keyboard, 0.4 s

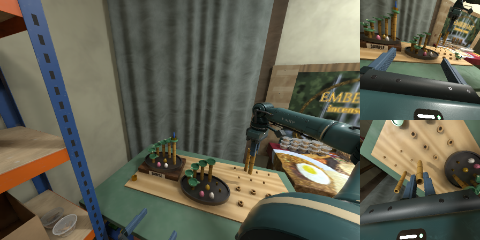R 354 324 499, 1 100 1, -80 1 -60, 17. L -70 416 251, 54 -7 84, 84 0 -54, 110. Base. Head -38 18. Camera 528, 0 31 95, 100 0 0

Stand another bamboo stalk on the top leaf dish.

R> a84 r4 s11 e1 x2
